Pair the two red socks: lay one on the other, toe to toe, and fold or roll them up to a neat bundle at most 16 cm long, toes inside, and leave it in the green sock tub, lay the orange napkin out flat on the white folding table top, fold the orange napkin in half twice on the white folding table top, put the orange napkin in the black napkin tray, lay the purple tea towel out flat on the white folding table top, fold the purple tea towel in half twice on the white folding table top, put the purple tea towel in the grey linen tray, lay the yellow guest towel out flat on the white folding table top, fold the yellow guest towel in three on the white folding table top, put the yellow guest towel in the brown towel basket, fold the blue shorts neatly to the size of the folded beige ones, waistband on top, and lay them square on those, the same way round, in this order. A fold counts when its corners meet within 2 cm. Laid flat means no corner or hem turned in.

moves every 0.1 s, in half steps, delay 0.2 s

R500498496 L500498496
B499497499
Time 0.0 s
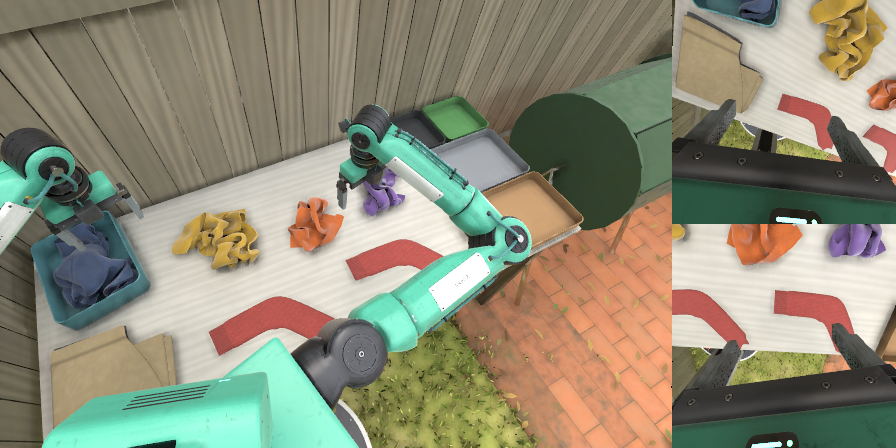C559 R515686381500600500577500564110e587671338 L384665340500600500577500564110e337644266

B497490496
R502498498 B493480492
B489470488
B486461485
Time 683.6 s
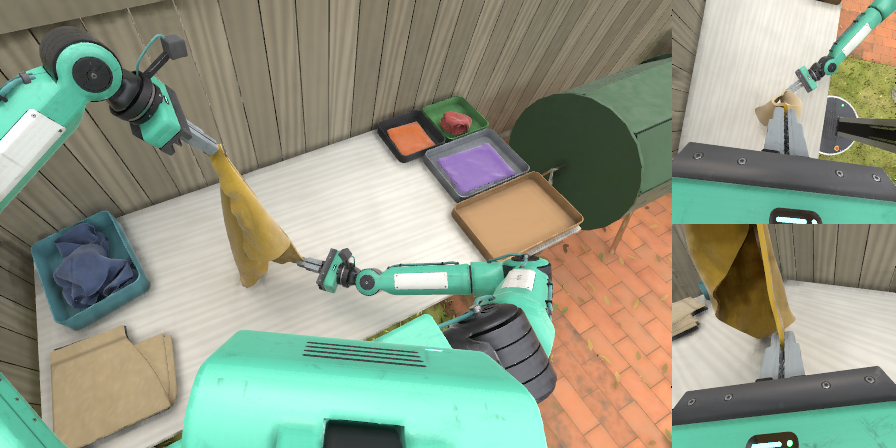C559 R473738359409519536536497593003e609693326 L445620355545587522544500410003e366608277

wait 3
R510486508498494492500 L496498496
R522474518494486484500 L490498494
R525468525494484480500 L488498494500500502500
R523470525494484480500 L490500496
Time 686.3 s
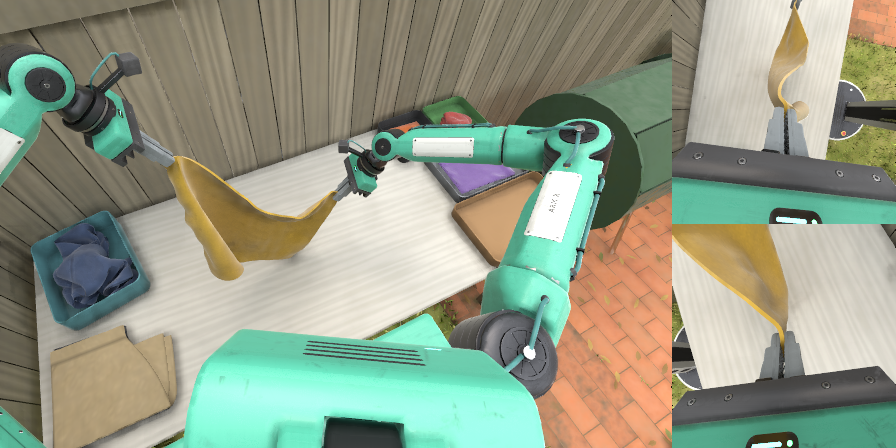C559 R499702392443581488478500598003e606622356 L423628354539590519544500410003e359611268

R503456530506486478500 L454540507500500502500
R503456528506488478500 L456540505500500504500
R505454528506488480500 L456542503
R505456526506488482500e458468513 L458542503
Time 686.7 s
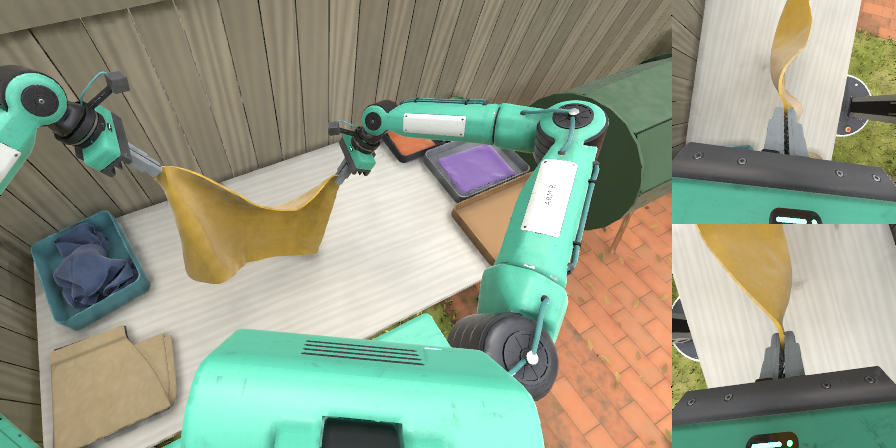C559 R500693399458590487469500595003e600614358 L413637356538591519545500410003e356616266

R497464528508490486500 L462544509502500504500
R487474530508494490500 L466546515
R485480530508496492500 L470548519504500504500
R487480530510496492500 L470550521506500506500e502518506
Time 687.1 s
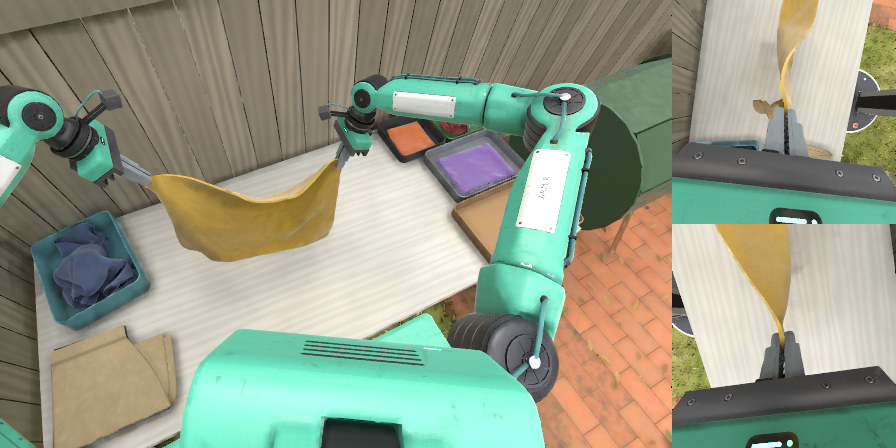C559 R500685405470595489462499592003e593608360 L404647358536592519544501410003e354621263

R487478530510496494500e464486509 L470550519e502516504
R487478528510498494500 L470546517506500504500
R487476528510498494500 L470546517506500504500
R487478528510496494500 L468550517504500506500
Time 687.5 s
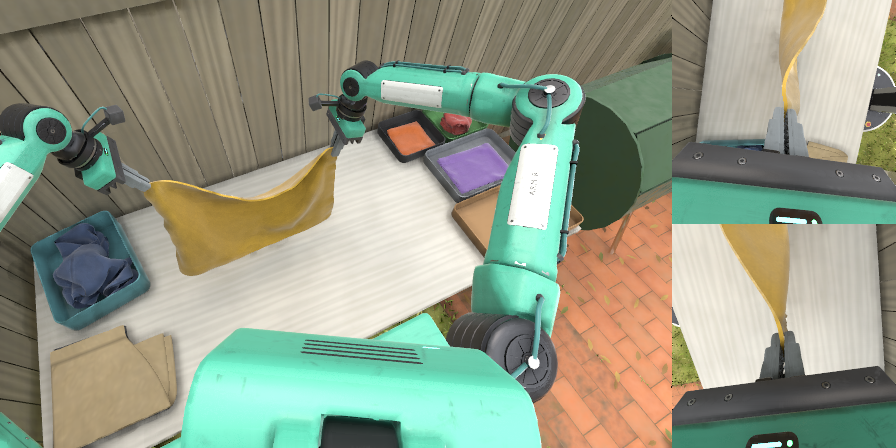C559 R497681412475597494459495591003e586605362 L398658364533592521544505410003e354625264

R485478530510496494500 L470548521504500504500
R485482530510496494500 L471548523506500504500
R485490530510498498500 L473530525508500504500
R483498530510500502500e470504509 L477514528508500506500
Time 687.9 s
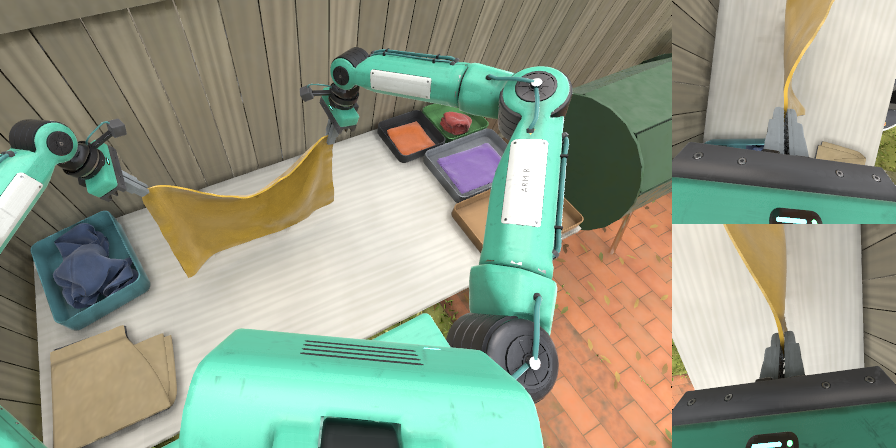C559 R494677419479598500457491590003e580602363 L391668368530592524544509411003e354630264

R485504532510500504500e470506509 L479502530510500506500
R487504534510500504500 L481504530510500504500
R485504534508500504500 L481504532510500504500
R483502532508500504500 L481504530508500504500
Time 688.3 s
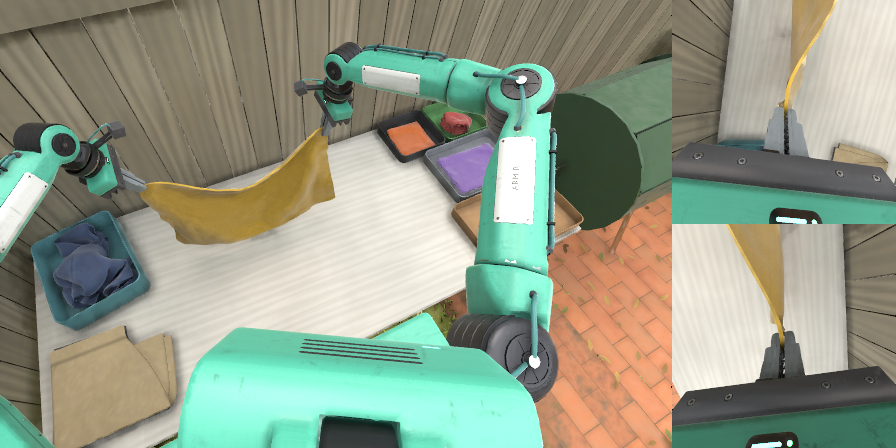C559 R491677426478597506456484589003e575602365 L386672375527592529543516411003e356632266

R485502524508500504500 L486502522506500504500e512498518
R492502514 L492500514504500502500e510496514
R496500508504500502500 L494498510504500502500
R496500506 L496500508
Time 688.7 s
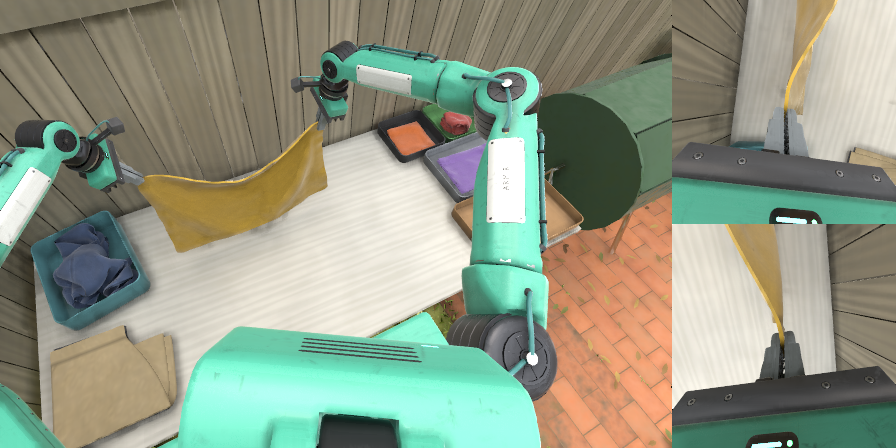C559 R488678433476596511457479588003e571605366 L382674381525591534543521412003e358633269

R498500504 L496500504502498500500
hold
hold
hold
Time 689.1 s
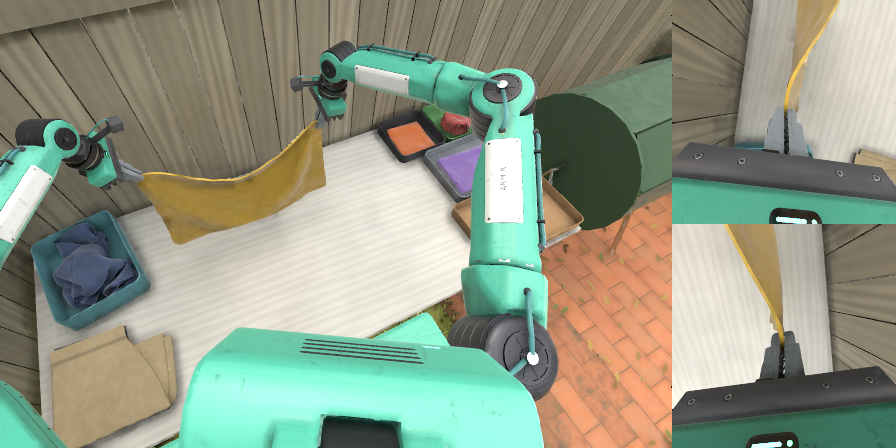C559 R487679435475596512457478588003e569606367 L381674383524590535543522413003e358633271

hold
hold
L502498498
R500496496
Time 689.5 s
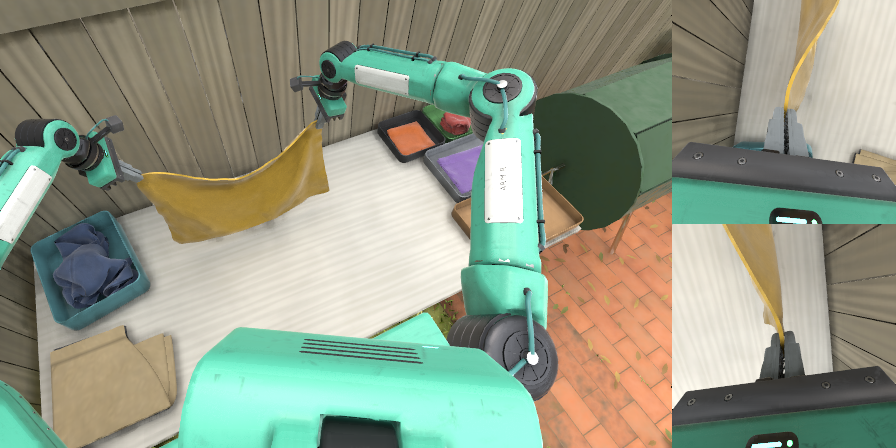C559 R487679435475596512457478588003e569606367 L381674383524590535543522413003e358633271

L502496498
hold
hold
hold
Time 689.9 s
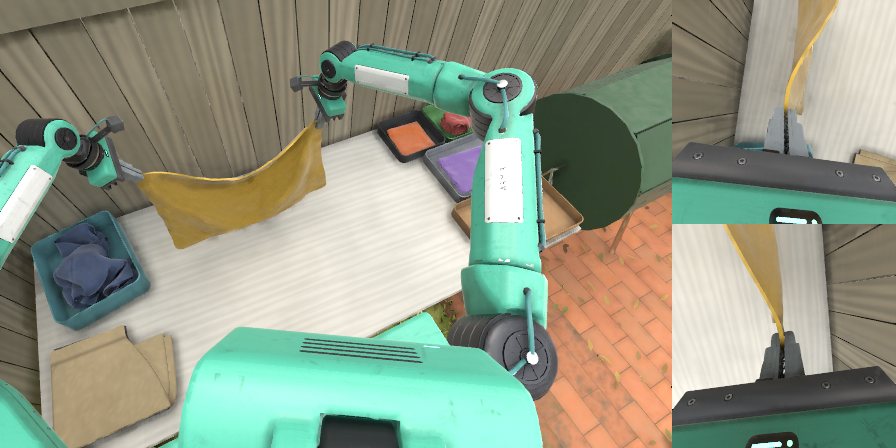C559 R487679434475596512457478588003e570606367 L381674383524590535543522413003e358633271

hold
hold
hold
hold
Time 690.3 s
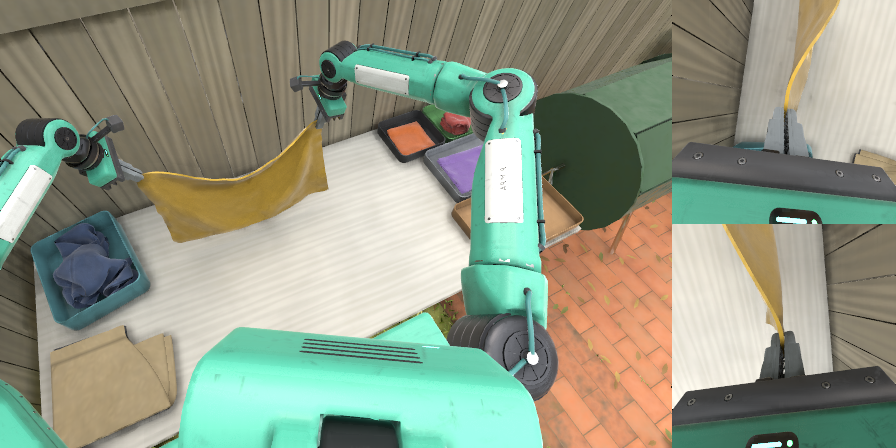C559 R487679434475596512457478588003e570606367 L381674383524590535543522413003e359633271

hold
hold
hold
hold
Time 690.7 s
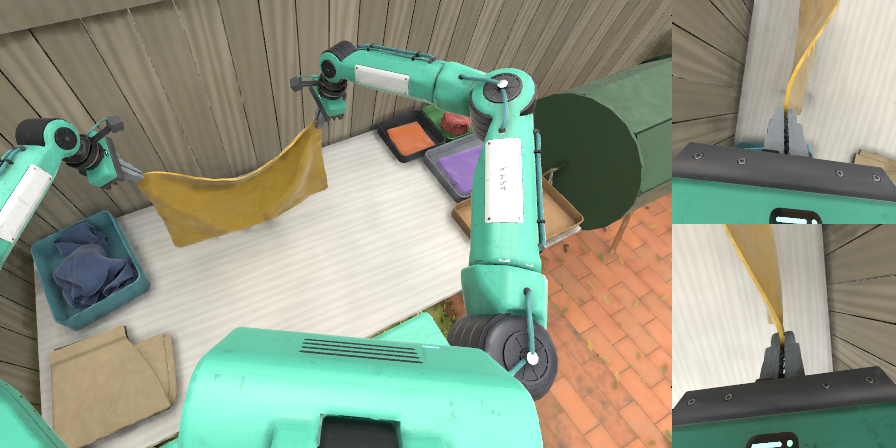C559 R487679434475596512457478588003e570606367 L381674383524590535543522413003e359633271

hold
hold
hold
hold
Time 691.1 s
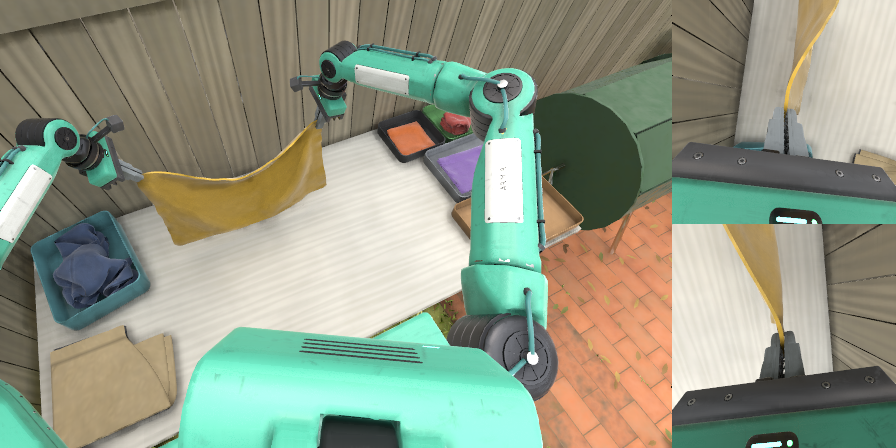C559 R487679434475596512457478588003e570606367 L381674383524590535543522413003e359633271

hold
hold
hold
hold
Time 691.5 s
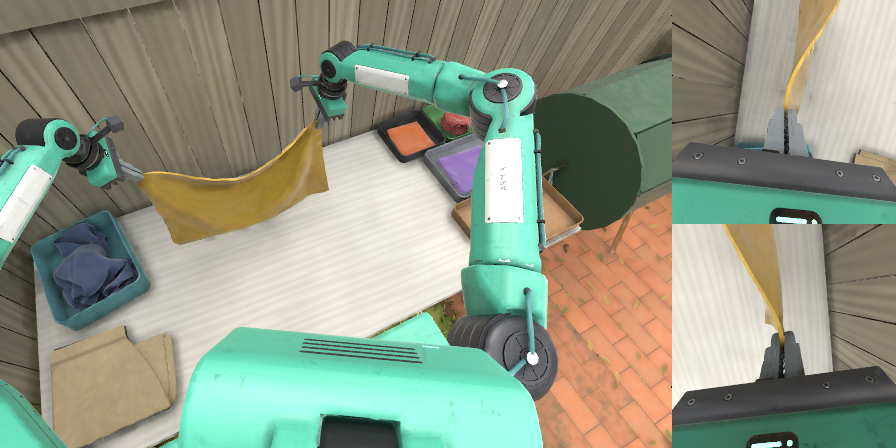C559 R487679434475596512457478588003e570606367 L381674383524590535543522413003e359633271

hold
hold
hold
hold
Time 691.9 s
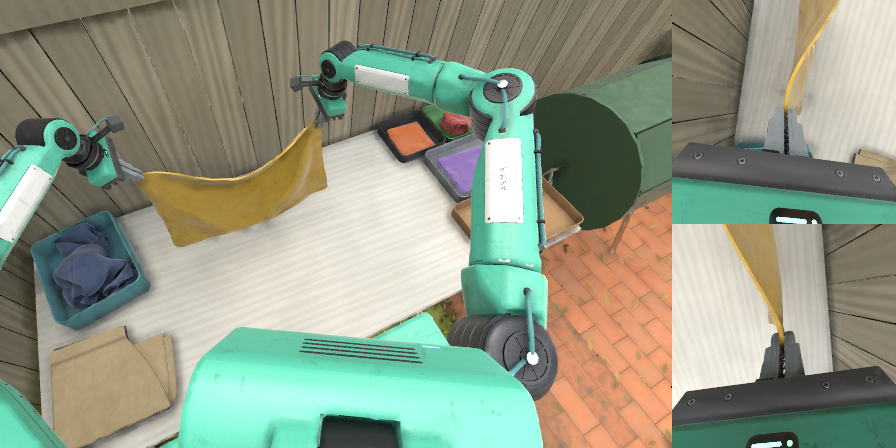C559 R487679434475596512457478588003e570606367 L381674383524590535543522413003e359633271

hold
hold
hold
hold
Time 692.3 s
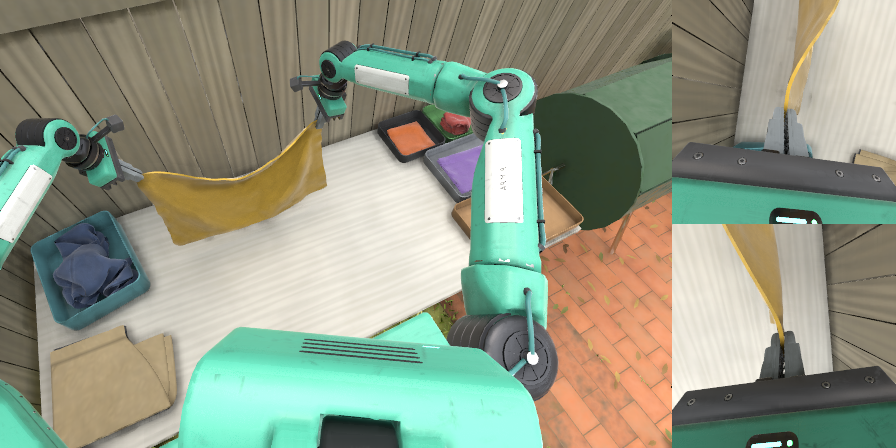C559 R487679434475596512457478588003e570606367 L381674383524590535543522413003e359633271

hold
hold
hold
hold
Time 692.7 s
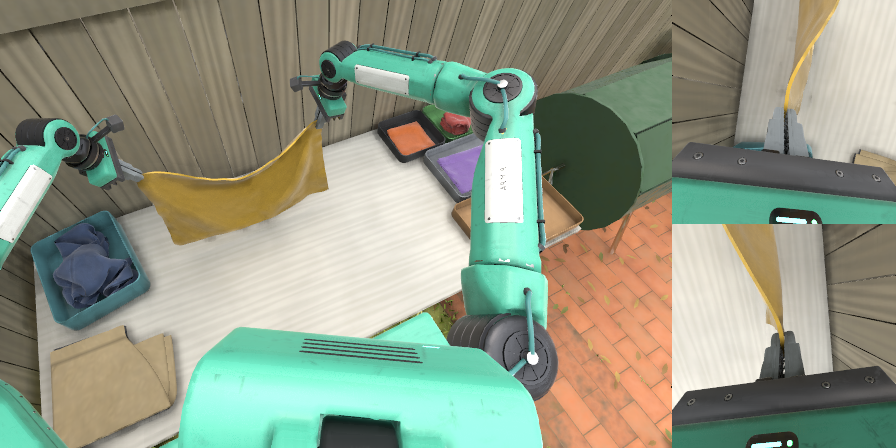C559 R487679434475596512457478588003e570606367 L381674383524590535543522413003e359633271

hold
hold
hold
hold
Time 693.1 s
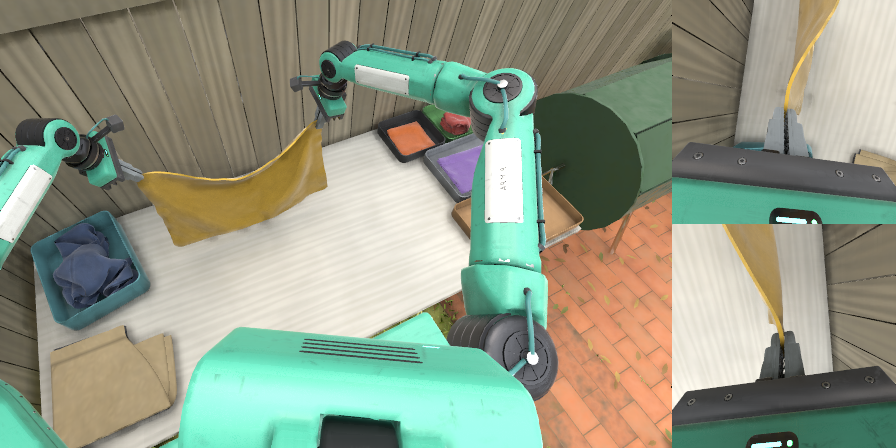C559 R487679434475596512457478588003e570606367 L381674383524590535543522413003e359633271

hold
hold
hold
hold
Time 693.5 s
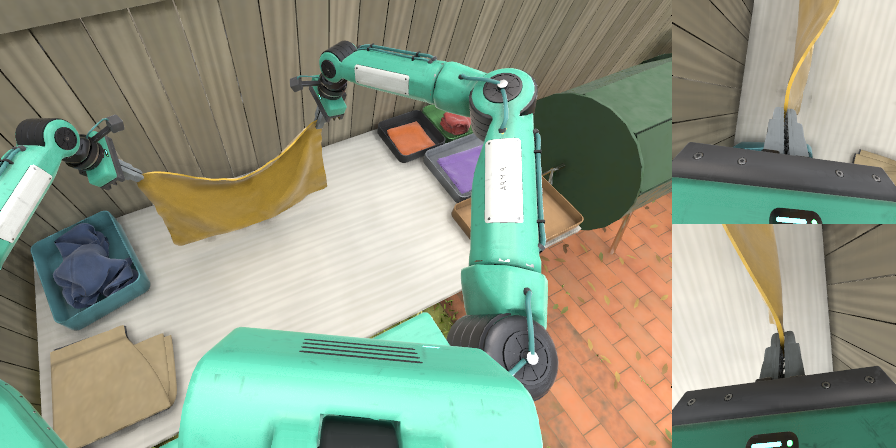C559 R487679434475596512457478588003e570606367 L381674383524590535543522413003e359633271

hold
hold
hold
hold
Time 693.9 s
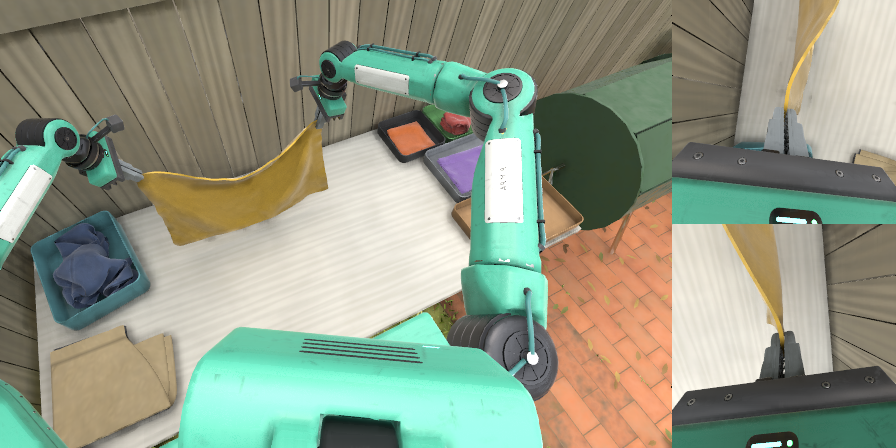C559 R487679434475596512457478588003e570606367 L381674383524590535543522413003e359633271

hold
hold
hold
hold
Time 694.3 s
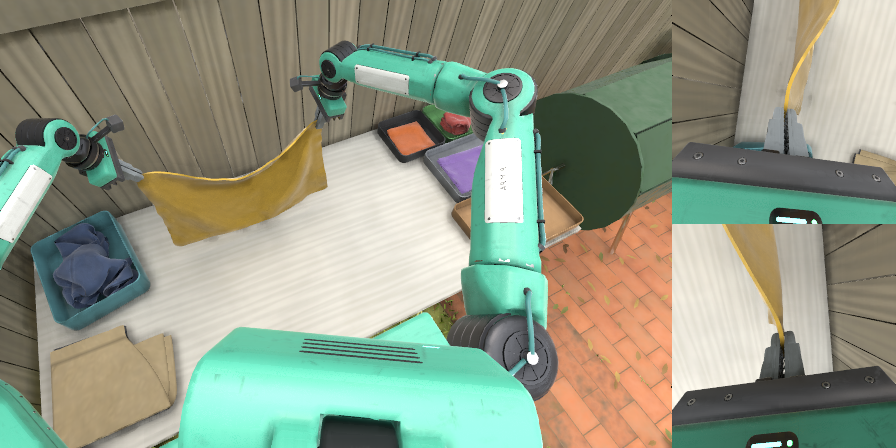C559 R487679434475596512457478588003e570606367 L381674383524590535543522413003e359633271

hold
R506508498502500502500 L500508494502500500500
R510516498 L498516492
R510522498 L494520490502500502500
R508522498504500500500e494510504 L494522492504500502500
R508530492506500502500e502510502 L496530488506500502500
